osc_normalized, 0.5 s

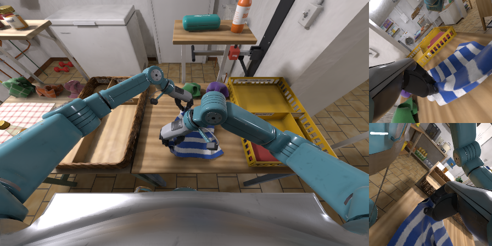R 315 45 146, -1 8 -100, 0 100 8, 3, tips 16 41 123, 22 58 125, 5 60 125. L 517 -5 100, 0 -12 -99, 0 99 -12, 1, tips 14 -35 126, 20 -51 126, 4 -51 126. Base. Head 0 57. Camera 127 0 580, 54 0 -84, 0 -100 0

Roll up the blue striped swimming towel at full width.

[-0.002, 0.423, -0.356, -0.077, 0.004, 0.002, 1.00, 0.000, 0.000, 0.000, 0.000, 0.000, 0.000, 0.000, 0.000, 0.000, -0.001, 0.311, -0.231, 0.123, 0.001, 0.000, 1.00, 0.000, 0.000, 0.000, 0.000, 0.000, 0.000, 0.000, 0.000, 0.000, 0.000, 0.000, 0.000, 0.000, 0.000]
